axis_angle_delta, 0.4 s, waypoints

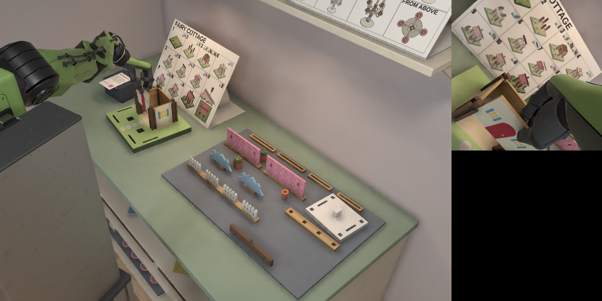R 315 -740 987, -27 12 -96, -29 -96 -3, 1, tips 14 37 125, 23 54 125, 6 52 125, -11 43 56. Base. Camera -681 266 1859, 41 -65 -64, -84 -54 1

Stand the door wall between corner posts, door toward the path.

position: 0.0 0.0 -4.8; gripper: 0.0; thumb: -0.1 1.7 -0.6; index: -0.1 -0.7 -0.3; middle: 0.0 -1.1 -0.7; ring: 0.0 0.0 0.0
